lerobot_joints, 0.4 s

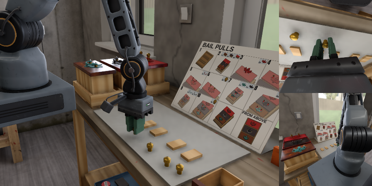R joints 47 39 125 0 16 -62, 301 -259 44, 0 0 -100, -25 97 0, 17. Torso joints 581. Base. Camera -81 -795 376, 56 76 -32, 80 -60 0
{"j1.pos": 47.1, "j2.pos": 39.0, "j3.pos": 124.9, "j4.pos": -0.1, "j5.pos": 15.9, "j6.pos": -61.7, "grip.pos": 18, "t1.pos": 581.0, "forward.pos": 0.0, "left.pos": 0.0, "turn_left.pos": 0.0}

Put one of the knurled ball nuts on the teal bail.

{"j1.pos": 37.5, "j2.pos": 24.6, "j3.pos": 134.1, "j4.pos": -0.1, "j5.pos": 21.5, "j6.pos": -79.8, "grip.pos": 0, "t1.pos": 581.0, "forward.pos": 0.0, "left.pos": 0.0, "turn_left.pos": 0.0}
